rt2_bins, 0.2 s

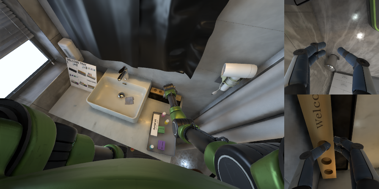R 635 -175 845, 0 0 -100, -97 23 0, 5, tips 0 -10 144, 12 11 146, -12 11 146. L 47 480 823, 0 34 -94, -51 -81 -30, 30, tips 0 24 145, 12 -23 146, -12 -23 146. Base. Camera 99 7 1771, 49 5 -87, 9 -100 0

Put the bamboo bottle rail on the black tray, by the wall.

0 128 128 128 128 128 128 255 128 128 128 128 128 128 128 128 128 128 128 128 128 128 128 195 128 128 128 128 128 128 128 128 128 128 128 128
